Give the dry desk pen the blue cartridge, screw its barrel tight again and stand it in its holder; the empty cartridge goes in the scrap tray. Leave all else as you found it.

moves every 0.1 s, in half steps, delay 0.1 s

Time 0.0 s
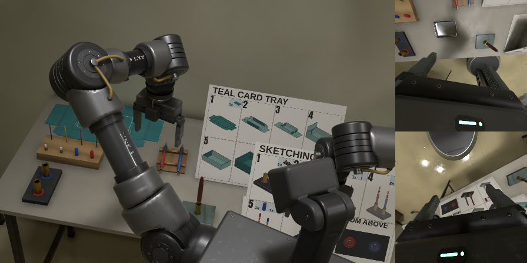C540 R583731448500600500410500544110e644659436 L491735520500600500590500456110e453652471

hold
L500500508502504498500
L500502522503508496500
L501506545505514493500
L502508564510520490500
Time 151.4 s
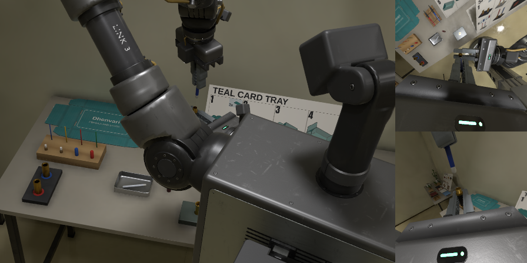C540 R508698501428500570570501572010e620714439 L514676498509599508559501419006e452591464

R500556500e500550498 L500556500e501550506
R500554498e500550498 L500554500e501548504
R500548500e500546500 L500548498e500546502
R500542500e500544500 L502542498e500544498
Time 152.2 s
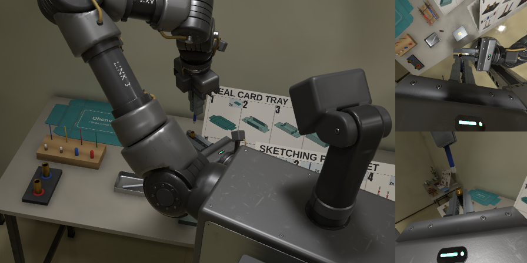C540 R508718501428500570570501572010e620733439 L514697498509599508559501419006e452610465

R500544500e500546500 L500544500e500546500
R500546500e500546500 L500546500e500546500
R500542500e500544500 L500544500e500544500
R500542500e500544500 L500542498e500544500
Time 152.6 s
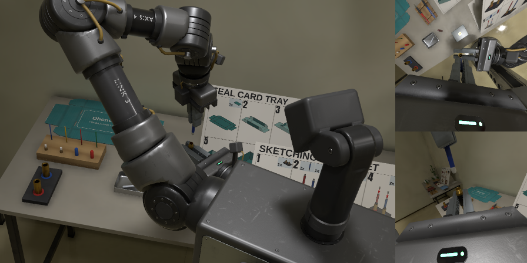C540 R508727501428500570570501572010e620742439 L514706498509599508559501419006e452619465

R500544498e500544500 L500544498e500544500
R500544498e500544500 L500542500e500544500
R502544500e500544500 L500544500e500544500
R502542500e500544500 L502542500e500544500
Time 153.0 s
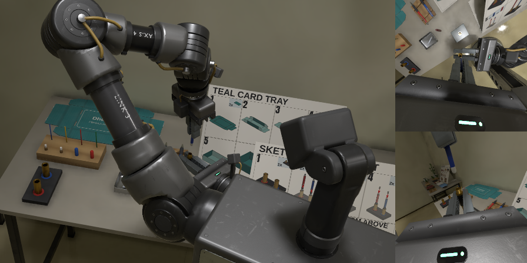C540 R508736501428500570570501572010e620750439 L514714498509599508559501419006e452627465

R500544500e500544500 L502544498e500544500
R500542500e500542502 L500542500e500544498
R500544500e500544500 L500544500e500544500
R500544498e500544500 L500544500e500544500
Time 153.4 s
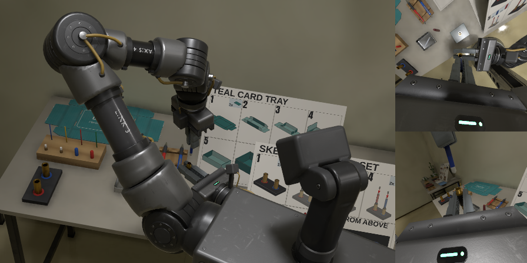C540 R508744501428500570570501572010e620759439 L514723498509599508559501419006e452636465

R500544498e500544500 L500544500e500544500
R500542500e500544500 L500542498e500544498
R500536500e500542502 L500536498e499542496
R500528500e499536504 L500528500e499538494
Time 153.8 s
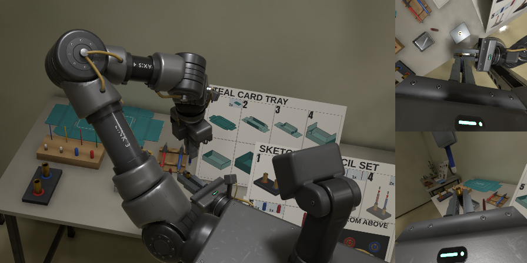C540 R508753501428500570570501572010e620768439 L514731498509599508559501419006e452645465

R500518498 L500518500
hold
hold
hold
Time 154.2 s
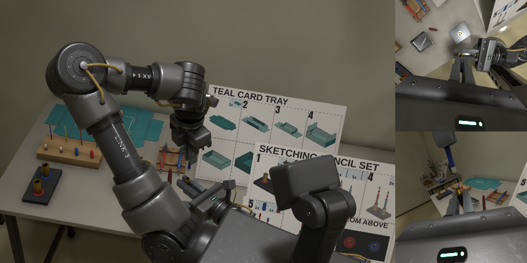C540 R508755501428500570570501572010e620770439 L514733498509599508559501419006e452647464

hold
hold
L500504500
L500508498
L500514498
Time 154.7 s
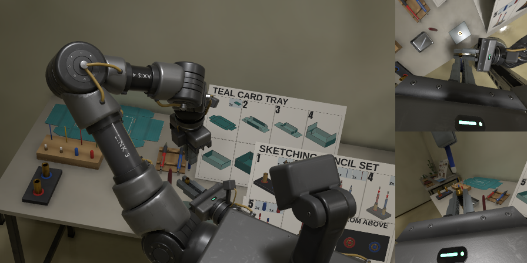C540 R508755501428500570570501572010e620770439 L514734498509599508559501419006e452648465

L500520500
L500522500498500500500
L498520498
L498516498
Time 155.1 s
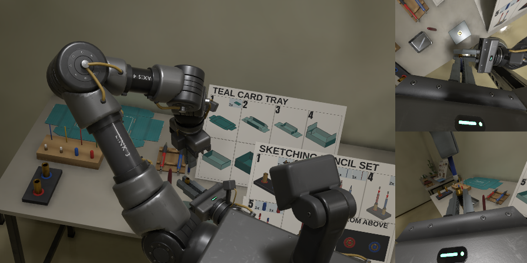C540 R508755501428500570570501572010e620770439 L513738498509599507559500419006e452649467

L500512500
L500508500
hold
hold
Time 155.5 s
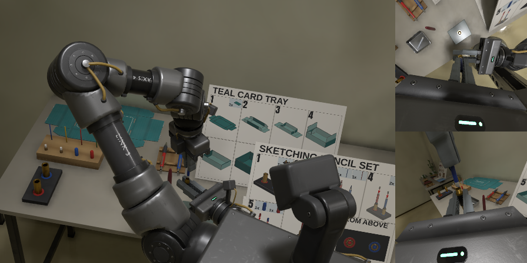C540 R508755501428500570570501572010e620770439 L513740498509599507559500419006e452650468

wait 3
L500502500
L500504498
L500506498
L502506498
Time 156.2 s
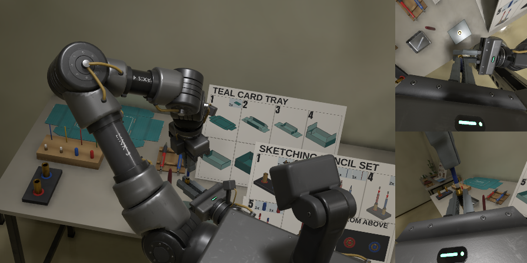C540 R508755501428500570570501572010e620770439 L513740497509599507559500419006e452650468

L502508500
L500508500
L500508500
L500506500500500498500
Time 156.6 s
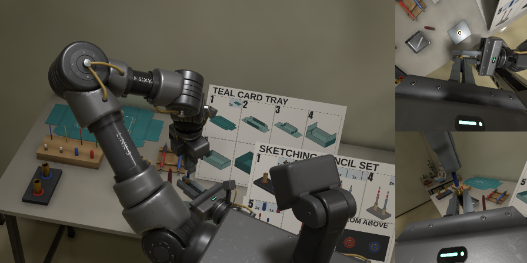C540 R508755501428500570570501572010e620770439 L513742498509599507559500419006e452651469

L500506500
R500498500 L500506500
L500508498
L502508498
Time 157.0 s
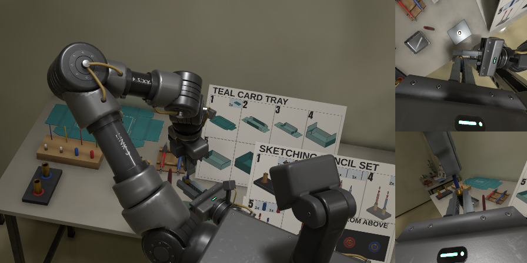C540 R508755501428500570570501572010e620770439 L513743498510599507559500419006e452652469

L502508498
hold
L500504498
L500504498
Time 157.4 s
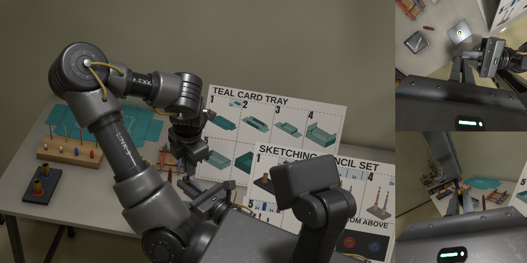C540 R509755501428500570570501572010e620770439 L513744497510599507559500419006e452652470

L500506500
L500506500
L500508500
hold
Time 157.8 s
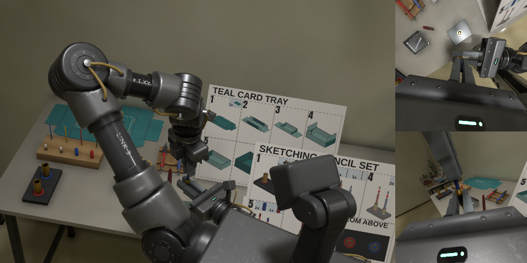C540 R508755501428500570570501572010e620770439 L513744498510599507559500419006e452652470

R500500500 L500500500
L500498498
hold
hold
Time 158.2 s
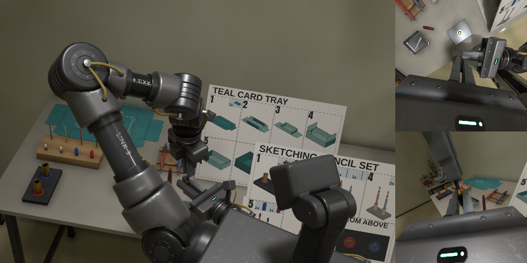C540 R508755501428500569569501572010e620770439 L513744497510599507559500419006e452652470

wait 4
L500500498
L500502498
L500504498
L500504498
L500504498
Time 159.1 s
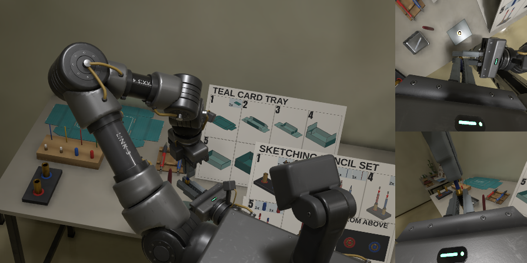C540 R508756501428500569569501572010e620771439 L513745497510599508559500419006e452652470

L500506498
R500496500
L500508498
hold
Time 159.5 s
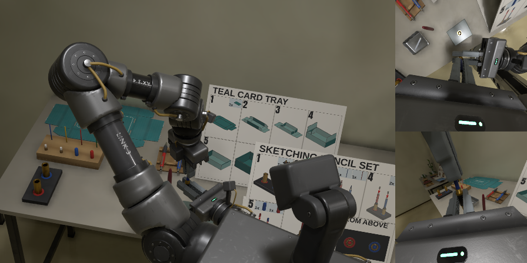C540 R509756501428500570570501572010e620771439 L513745497510599508559500419006e452652471

L500508500
L500508500
L500508498
L500508498
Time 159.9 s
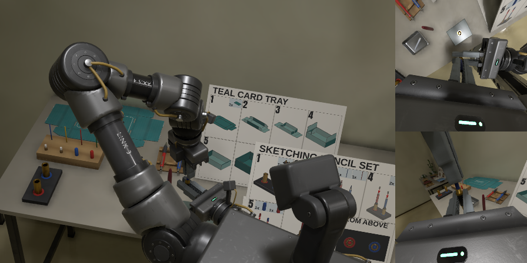C540 R509756501428500570570501572010e620771439 L513746498510599507559500419006e452653471

L500508498
L500508500
L500510500
L500510500
L500510500
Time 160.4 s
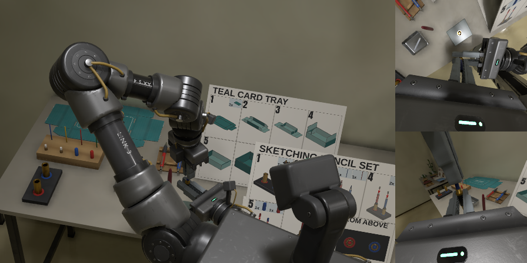C540 R509756501428501570570501572010e620771439 L513747498510599507559500419006e452653472

L500512498
hold
L500512498
L498514500
hold
L498516500
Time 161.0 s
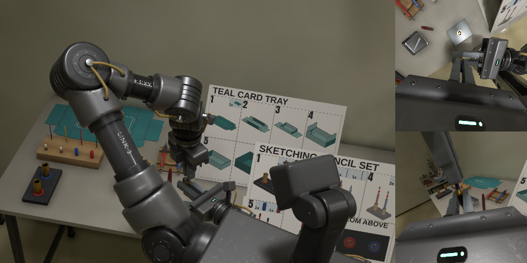C540 R509756501428501570570501572010e620771439 L513747498510599507559500419006e452653472

L498516498
hold
hold
L498512498
L500508498
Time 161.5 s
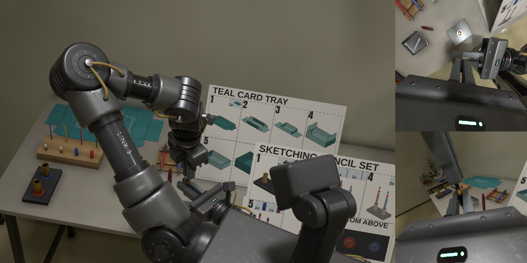C540 R509756501428501570570501572010e620771439 L513747498510599508559500419006e452653472

L500504500
L500502500
L500502500
L500502500500500500524
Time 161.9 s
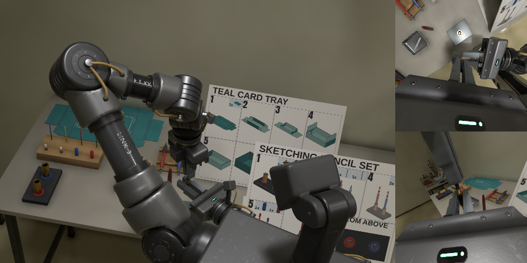C540 R508755501428500570570501572010e620771439 L513746498510599507559500419006e452653471

L500502500
hold
hold
hold
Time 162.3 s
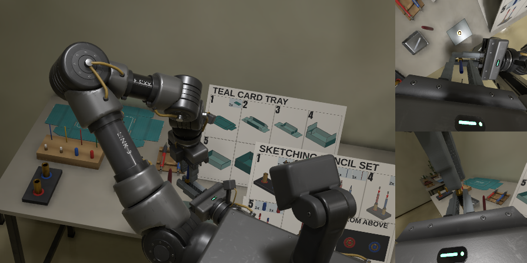C540 R508755501428500569569501572010e620770439 L513746498510599507559500419030e452653471

hold
hold
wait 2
L500486498500500500504
L500472498
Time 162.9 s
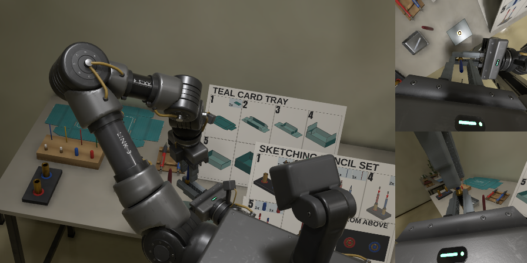C540 R508755501428500570570501572010e620770439 L513746498510599507559500419034e452652471

L502452498
L502442502
L495448513497496504500
L486466530495492505500
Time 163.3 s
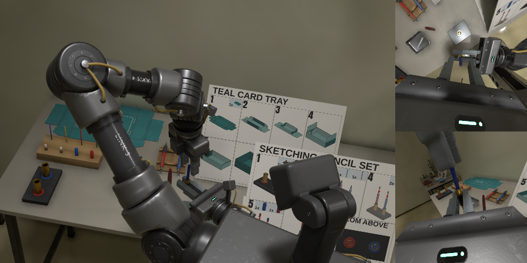C540 R508755501428500570570501572010e620770439 L513736498509599507559500420034e452648466

L481488547493488507500
L476502559492486509500
L473508564492484511500
L473510564492484511500e530512543
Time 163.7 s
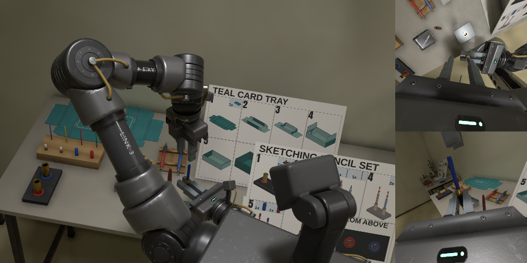C540 R508755501428500570570501572010e620770439 L509734507505600503565499424034e458647469

L476522559495488507500e517528548
L480534551497492504500
L483546546
L488552542
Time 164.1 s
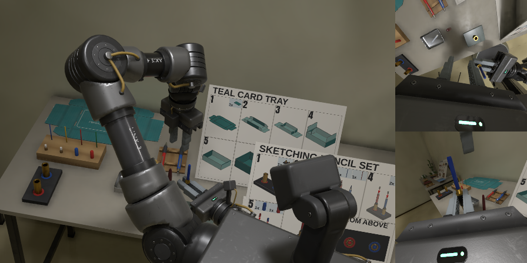C540 R508755501428500570570501572010e620770439 L505739518500600499571499429034e461652478

L490556541
L490556541
L488554540
L490554539
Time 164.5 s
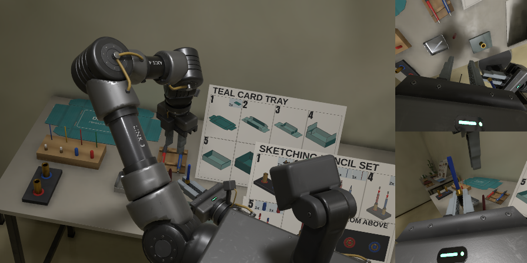C540 R508755501428500570570501572010e620771439 L503750526500600499571499430034e463658485

L492558529
L497564518
L497568514
L498566512
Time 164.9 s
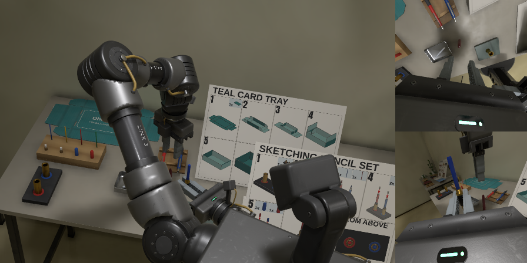C540 R508755501428500570570501572010e620771439 L501762532500600499571499430034e464665491

L496556509
L497540506
L499522504
hold
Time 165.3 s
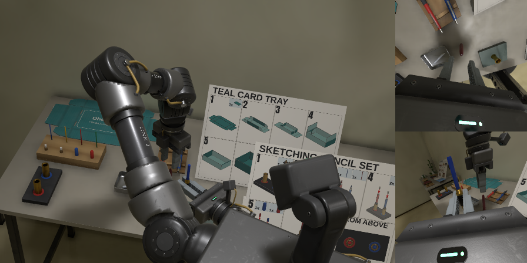C540 R508755501428500570570501572010e620771439 L501773534500600499571499430034e465670494

hold
hold
hold
L500508498
L502518498500500500495
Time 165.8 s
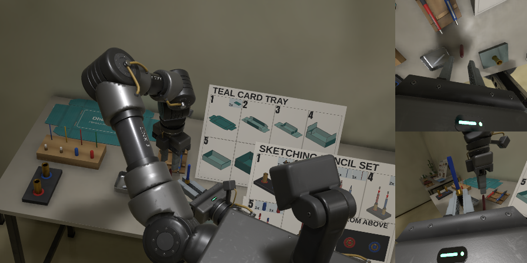C540 R508755501428500570570501572010e620770439 L501774534500600499571499430034e465670494

L504530501
L506538503
L504544501
L500546498
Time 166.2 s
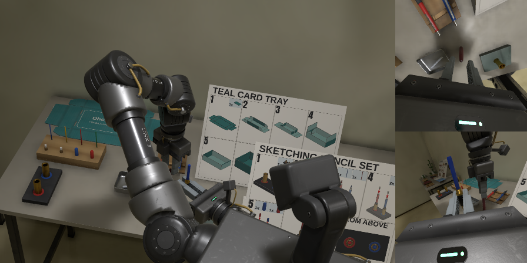C540 R508755501428500570570501572010e620771439 L501780534500600499571499430029e466674497

L500544500
L500544500500500500503
L502546500
L502546500500500500497
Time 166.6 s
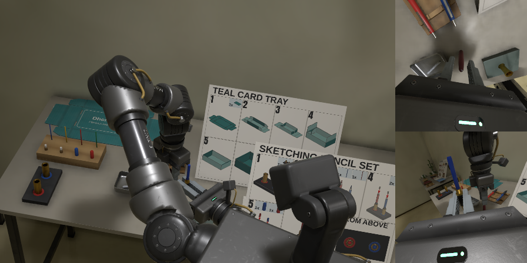C540 R508755501428500570570501572010e620770439 L502789534500600499571499429032e468679500

L500536500
L500526500
L500514498
hold
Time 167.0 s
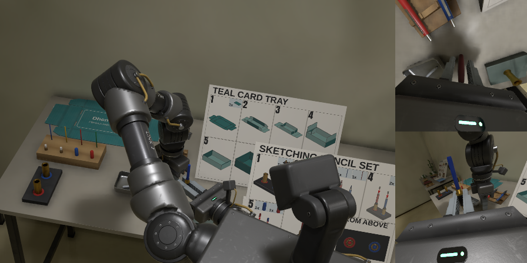C540 R508755501428500570570501572010e620771439 L501795534500600499571499430028e469683502

hold
L500498500
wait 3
L502500502500500500497
hold
hold
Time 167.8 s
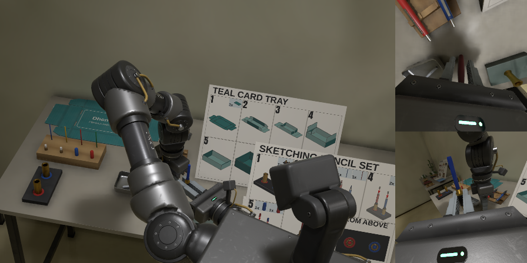C540 R508755501428500570570501572010e620771439 L502795534500600499571499430025e469683502

L500498500502500500497
hold
hold
L500500500
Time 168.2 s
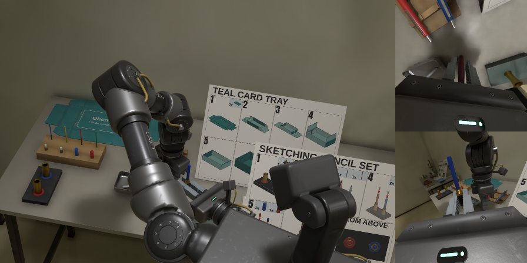C540 R508755501428500570570501572010e620771439 L502795534500600500571500430022e469683502

L500500500498500500497
hold
L502500500500500500497
hold
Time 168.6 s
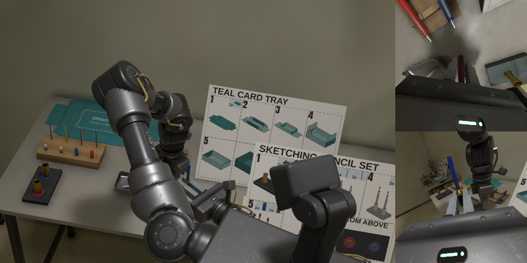C540 R508755501428500570570501572010e620771439 L502795534500600499571499430016e469683502

L500500500500500500497
hold
L500500500500500500497
hold
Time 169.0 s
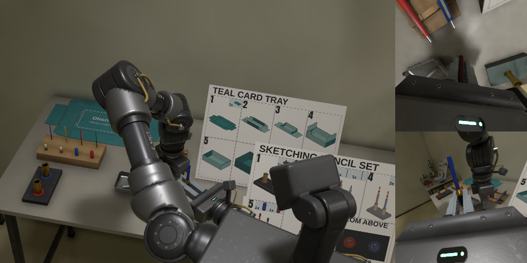C540 R508755501428500570570501572010e620770439 L502795534500600499571499430013e469683502

L500500500500500500497
L500500500500500500497
L500500500500500500497
L500500498500500500497
L500500498500500500497
L500500500500500500497
L500500500500500500497
L500500500500500500497
L500500500500500500497
L500496500500500500497
L500486500500500500497
L500472500500500500497
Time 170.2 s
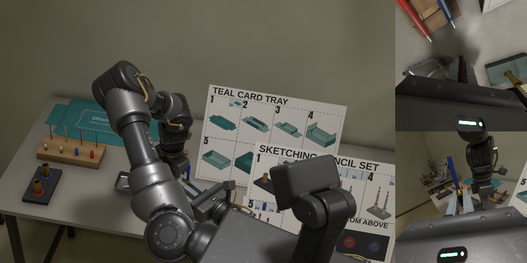C540 R508755501428500570570501572010e620771439 L502794535500600499571499430013e469682502

L500452500500500500497
L502438498500500502497
L503428494500500502497
L502426490500500500497
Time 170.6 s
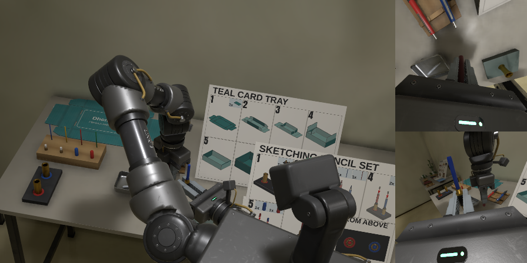C540 R508755501428500570569501572010e620771439 L502783534500600499571500429013e467676499

L502430488500500500497
L503432486500500500497
L503430486500500502497
L505428487500500502497
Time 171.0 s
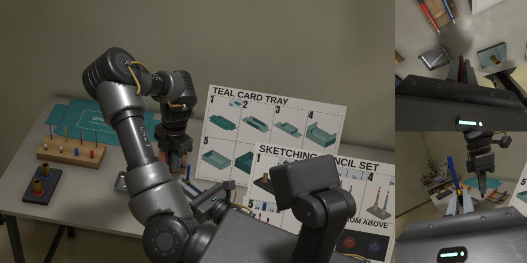C540 R508755501428500569569501572010e620771439 L502770532500600500571500430013e465667493

L505426487500500500497
L503430484500502500497
L503430482498502500497
L506432479498500502497
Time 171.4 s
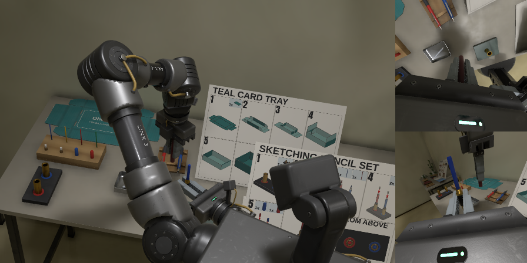C540 R508755501428500569569501572010e620771439 L503756529500600500570500429013e464660487

L511436474500500502497
L513442464500500500497
L512444458500500500497
L510444457498500500497
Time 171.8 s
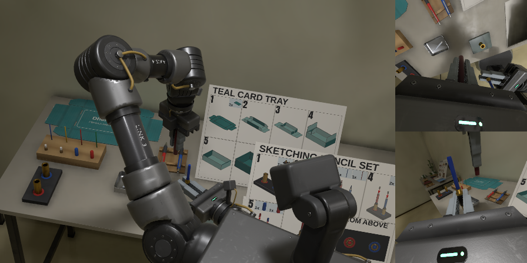C540 R508755501428500569569501572010e620771439 L505744523500600500571500429013e463653480

L512442458498500500497e492474468
L516444458500500500497
L516444458500500500497
L515446456500500502497
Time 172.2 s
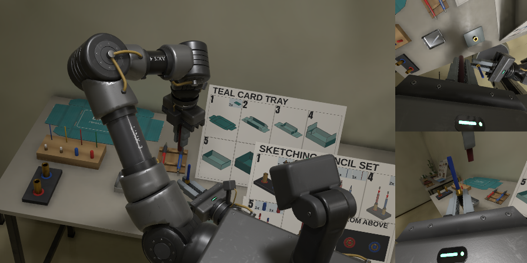C540 R508755501428500570570501572010e620770439 L508733514500600500571500429013e461648473

L516456450498500502497
L519472443498500500497
L522486437498500500497
L524494438500500500497
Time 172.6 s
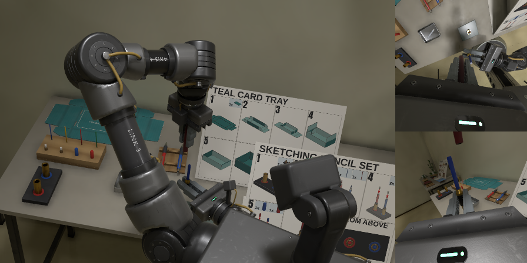C540 R508755501428500569569501572010e620770439 L511726504499600500571500429013e460644467

L519506453500500500497
L512516472500500500497
L504516489498500500497
L501508496498500500497
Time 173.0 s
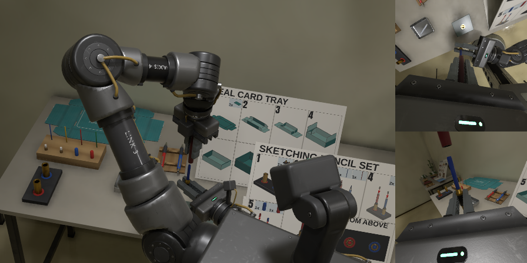C540 R508755501428500570570501572010e620770439 L514728497499600500571501429013e460644467

L500502500498500500497
L500500498500500500497
L500500500500500500497
L500498500500500500497
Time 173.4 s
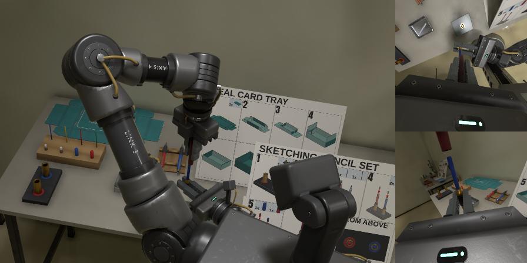C540 R508755501428500570570501572010e620770439 L514729497499600499571500429013e460644467

L500498500500500500497
L500500500500500500497
L498502502500500500497
L495502503500500500497
L495504503500500500497
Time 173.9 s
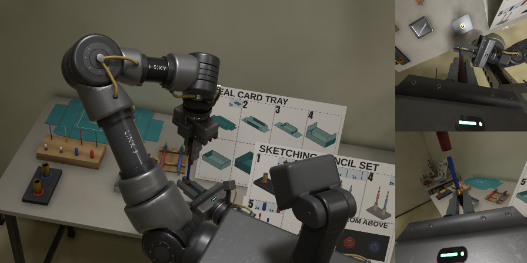C540 R508755501428500570570501572010e620770439 L513729497499600499571500429013e459644467

L498508502500500500497
L500510500500500500497
L500512498500500500497
L500512498500500500497
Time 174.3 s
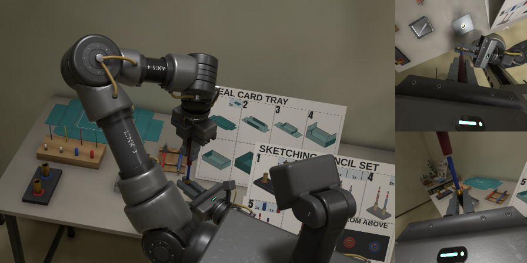C540 R508755501428500570570501572010e620770439 L513730498499600499571500429013e459645468

L500514498500500500497
L500512498500500500497
L502512498502500500497
L502512500502500500497
